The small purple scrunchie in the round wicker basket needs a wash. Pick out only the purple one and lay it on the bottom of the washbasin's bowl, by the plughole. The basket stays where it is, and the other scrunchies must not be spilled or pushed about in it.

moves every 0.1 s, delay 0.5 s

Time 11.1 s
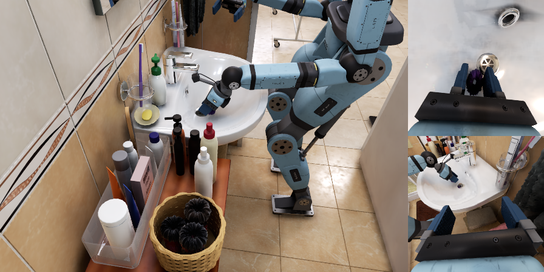C542 R520618572448533422415489552094e642622601 L499671474448584517532500595032e623622470

hold
hold
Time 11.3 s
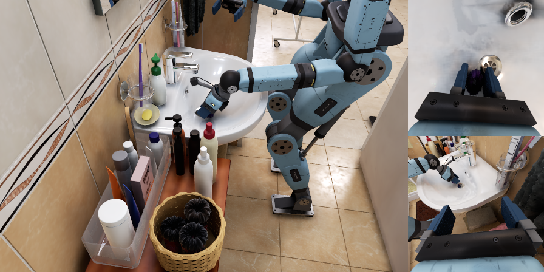C542 R520618572448533422415489552094e642622601 L498674474448584517532500595032e621622472

L500500500
hold
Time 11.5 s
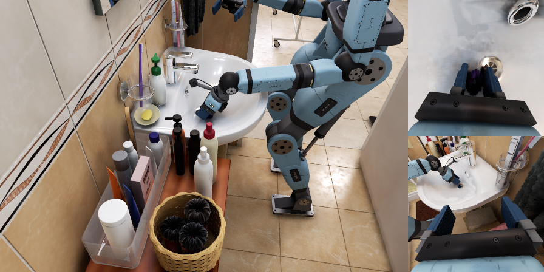C542 R520618573447533422415489552094e642622601 L497675475448584517532500595032e620622472

hold
hold
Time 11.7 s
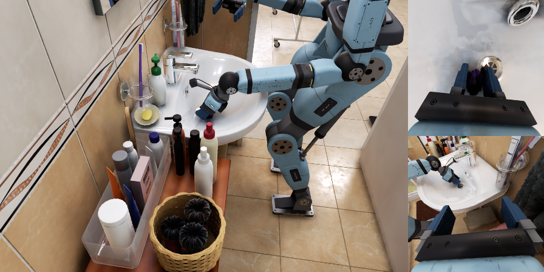C542 R520618573447533422415489552094e642622601 L497675475448584517531500595032e620622473

L500501500500500500538
hold
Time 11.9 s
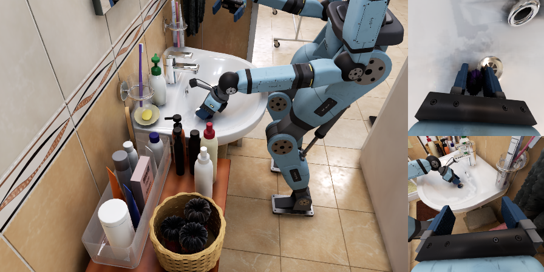C542 R520618573447533422415489552094e642622601 L497675475448584517531500595032e620622473

hold
hold
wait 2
